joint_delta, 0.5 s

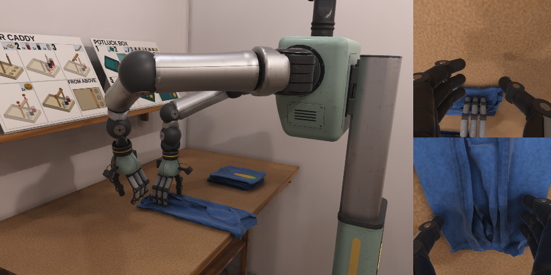R joints 78 0 -106 62 -71 -4 64, 547 24 831, 0 0 -100, 0 100 0, 106, tips 0 -62 145, 23 61 147, 0 61 147, -23 61 147. L joints 90 46 -110 91 -62 8 -44, 556 246 911, 0 -20 -98, 100 0 0, 45, tips 0 32 145, 23 -31 147, 0 -31 147, -23 -31 146. Torso joints 807. Base. Camera -178 1139 1363, 45 -86 -22, -88 -47 4

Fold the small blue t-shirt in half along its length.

R498523502524507492499473t500513500i500484500m500485500r500484500 L500500500500500500500499t500500500i500499500m500500500r500499500
